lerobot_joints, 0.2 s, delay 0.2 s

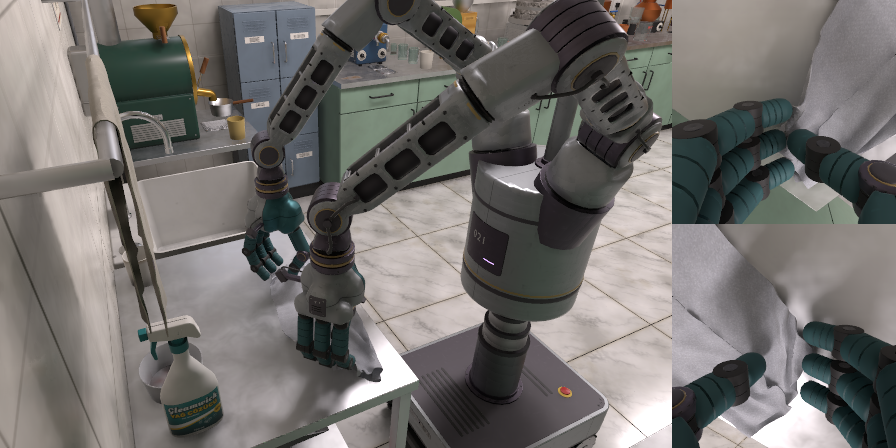R joints -22 57 -35 94 17 38 37, 715 -190 900, -3 2 -100, 65 -76 -4, 38, tips 0 -35 232, 37 32 235, 0 32 235, -37 31 234. L joints 10 50 15 93 -45 47 76, 730 187 931, 0 0 -100, -74 -67 0, 0, tips 0 18 230, 37 -4 232, 0 -9 235, -37 0 233. Torso joints 177. Camera 1034 856 1695, -36 -78 -52, -91 42 0
{"right_j1.pos": -21.8, "right_j2.pos": 56.8, "right_j3.pos": -35.1, "right_j4.pos": 93.7, "right_j5.pos": 16.5, "right_j6.pos": 37.8, "right_j7.pos": 37.0, "right_grip.pos": 19, "right_thumb_x.pos": 0.0, "right_thumb_y.pos": -34.5, "right_thumb_z.pos": 232.1, "right_index_x.pos": 36.8, "right_index_y.pos": 32.2, "right_index_z.pos": 235.2, "right_middle_x.pos": 0.0, "right_middle_y.pos": 32.3, "right_middle_z.pos": 234.9, "right_ring_x.pos": -36.8, "right_ring_y.pos": 31.4, "right_ring_z.pos": 234.2, "left_j1.pos": 10.3, "left_j2.pos": 49.8, "left_j3.pos": 14.7, "left_j4.pos": 93.1, "left_j5.pos": -45.1, "left_j6.pos": 47.4, "left_j7.pos": 75.6, "left_grip.pos": 0, "left_thumb_x.pos": 0.0, "left_thumb_y.pos": 18.5, "left_thumb_z.pos": 230.2, "left_index_x.pos": 36.8, "left_index_y.pos": -4.1, "left_index_z.pos": 232.4, "left_middle_x.pos": 0.0, "left_middle_y.pos": -9.2, "left_middle_z.pos": 234.9, "left_ring_x.pos": -36.8, "left_ring_y.pos": 0.1, "left_ring_z.pos": 232.7, "t1.pos": 177.2}

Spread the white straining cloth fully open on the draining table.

{"right_j1.pos": -21.0, "right_j2.pos": 57.8, "right_j3.pos": -34.5, "right_j4.pos": 93.6, "right_j5.pos": 16.9, "right_j6.pos": 36.6, "right_j7.pos": 36.7, "right_grip.pos": 19, "right_thumb_x.pos": 0.0, "right_thumb_y.pos": -34.8, "right_thumb_z.pos": 232.2, "right_index_x.pos": 36.9, "right_index_y.pos": 32.1, "right_index_z.pos": 235.2, "right_middle_x.pos": 0.0, "right_middle_y.pos": 31.7, "right_middle_z.pos": 234.6, "right_ring_x.pos": -36.9, "right_ring_y.pos": 31.7, "right_ring_z.pos": 234.2, "left_j1.pos": 10.4, "left_j2.pos": 49.8, "left_j3.pos": 14.7, "left_j4.pos": 93.0, "left_j5.pos": -45.1, "left_j6.pos": 47.5, "left_j7.pos": 75.5, "left_grip.pos": 0, "left_thumb_x.pos": 0.0, "left_thumb_y.pos": 13.0, "left_thumb_z.pos": 228.0, "left_index_x.pos": 36.9, "left_index_y.pos": -3.7, "left_index_z.pos": 232.2, "left_middle_x.pos": 0.0, "left_middle_y.pos": -2.2, "left_middle_z.pos": 232.3, "left_ring_x.pos": -36.9, "left_ring_y.pos": 0.5, "left_ring_z.pos": 232.5, "t1.pos": 177.2}
